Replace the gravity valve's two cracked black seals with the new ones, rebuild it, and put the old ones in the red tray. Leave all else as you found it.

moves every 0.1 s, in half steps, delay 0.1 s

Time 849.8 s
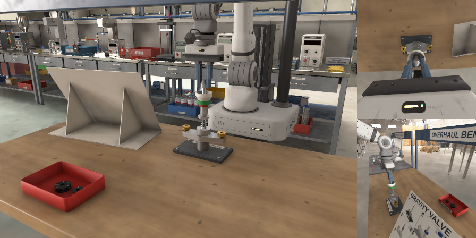C519 R521555479499600501414499551021e561456552

R500500500500542500500
R500500500500532500500
R500500500500520500500
R500500500500514500500
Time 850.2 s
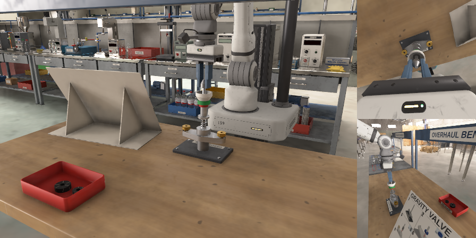C519 R521555479500600501430499571021e561456552

R500500500500514500500
R500500500500516500500
R500500500500516500500
R500500500500526500500
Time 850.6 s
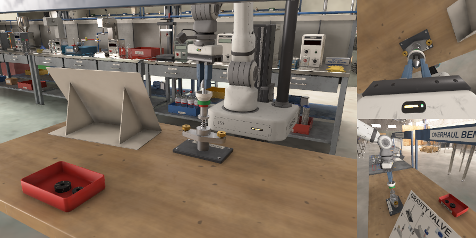C519 R521555478500600502436499577020e561456552

R500500500500536500500
R500500500500542500500
R500500500500500500500
hold
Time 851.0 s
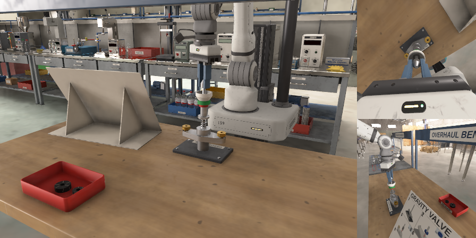C519 R521555478500600502456499590020e561456552

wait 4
R500500500500500500500
R500500500500502500500
hold
R500500500500504500500
hold
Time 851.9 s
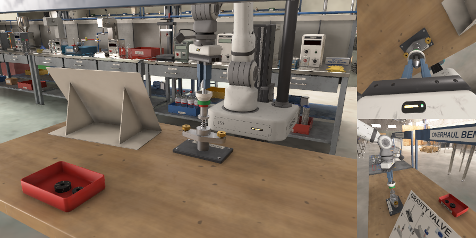C519 R521555478500600502449499586020e561456552

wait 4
R500500500500502500500
R500500500500504500500
R500500500500506500500
hold
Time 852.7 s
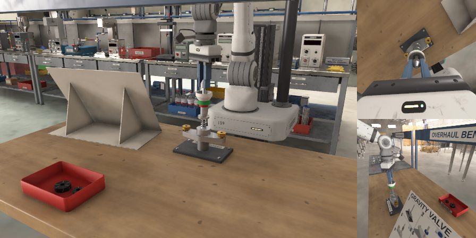C519 R521555478500600502451499587020e561456552

hold
R500500500500504500500
hold
hold
hold
R500500500500504500525
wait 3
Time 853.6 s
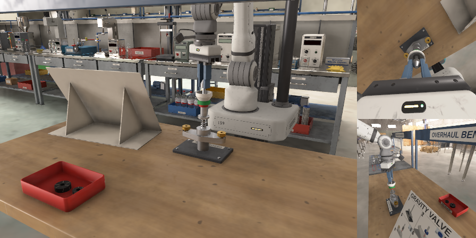C519 R521555478500600502452499588023e561456552

hold
hold
hold
hold
R500492500500500500540
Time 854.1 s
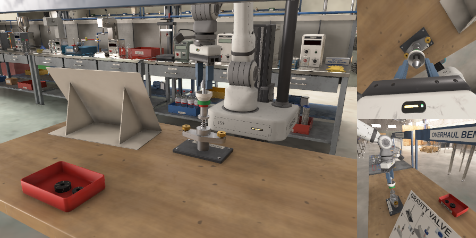C519 R521555478500600502453499588045e561456552

R500484500500500500540
R500474500500500500540
R500466500500500500540
R500458500500500500540
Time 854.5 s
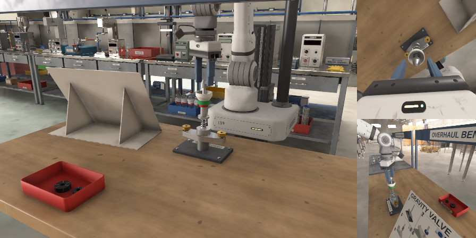C519 R521551478500600502453499588061e562456553

R501456502500500500540
R504452502500498500536
R511452502500496500500
R525454507500490500500
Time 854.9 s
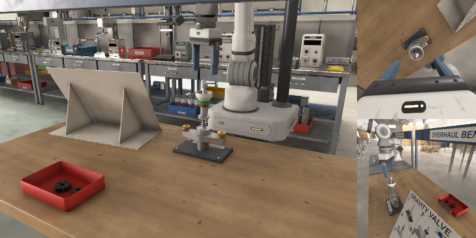C519 R522541478500600501453499588097e564456556

R538458513500484500500
R550462516500478500500
R557466516500476500500
R560470517500476500500
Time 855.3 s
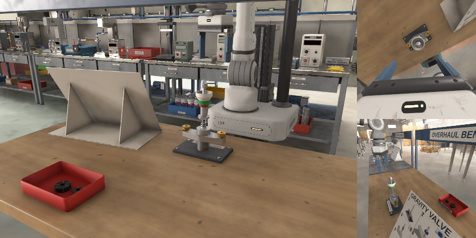C519 R530533481499600501442499581110e567455563

R560472520502476499500
R554474519502476499500
R547476516501480497500
R538480513499484498500
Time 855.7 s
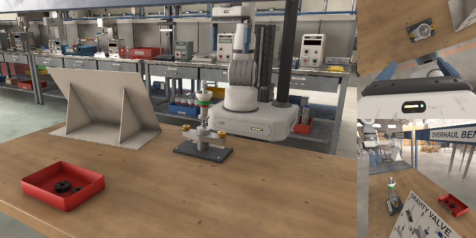C519 R542527485499600502429498570110e571455571

R528486510500488500500
R515492504
hold
hold
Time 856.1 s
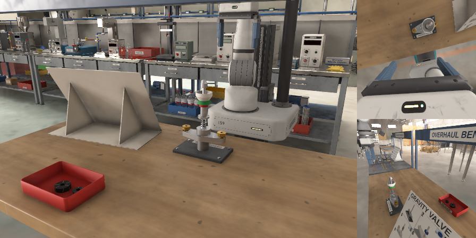C519 R547524487499600501424498565110e571456576

hold
hold
hold
hold
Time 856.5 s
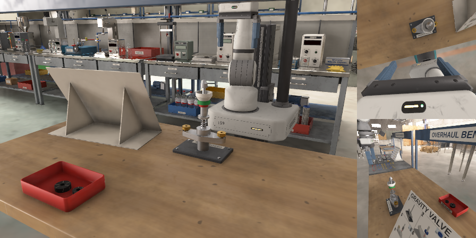C519 R547524487499600501424498565110e571456576

hold
hold
hold
hold
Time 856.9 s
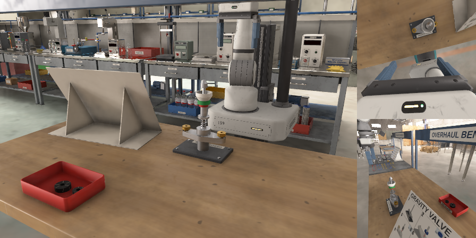C519 R547524487499600501424498565110e571456576

done
